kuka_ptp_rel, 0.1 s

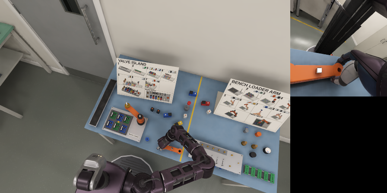R joints 72 60 -107 103 113 -68 -110, 323 -217 836, 0 0 -100, -78 63 0, 32, tips 13 16 104, 20 60 105, 5 61 105, -8 34 52, -17 33 47. Torso joints 701. Base. Camera 118 -193 2076, 38 15 -91, 29 -96 -3

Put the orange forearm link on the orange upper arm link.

GRIP(17.5)
SET_ring({ring_x 0.1, ring_y -0.1, ring_z -2.1})
SET_little({little_x -0.3, little_y -0.2, little_z -1.1})
